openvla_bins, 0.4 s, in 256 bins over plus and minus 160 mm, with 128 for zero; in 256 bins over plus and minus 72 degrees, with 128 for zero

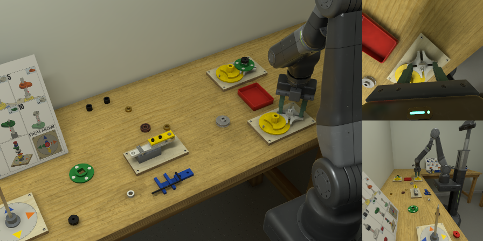R 340 -30 1497, 0 72 69, 97 18 -19, 52. Camera 1061, 0 -72 -69

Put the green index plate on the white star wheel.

127 124 124 128 128 128 121
